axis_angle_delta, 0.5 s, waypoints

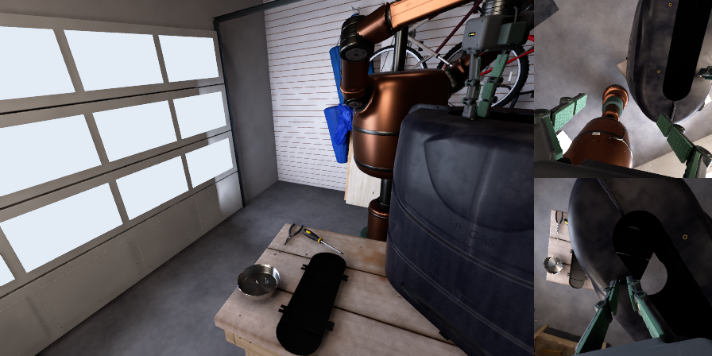R 639 -269 1534, -4 0 -100, 18 98 0, 20. L 510 -15 1671, 0 0 -100, 0 -100 0, 138. Camera 1146 -848 1656, -91 14 -38, 19 98 -10

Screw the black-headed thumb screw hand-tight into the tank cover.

right position: -0.5 0.1 0.2; rotation: -0.33 -0.94 0.09 1.6
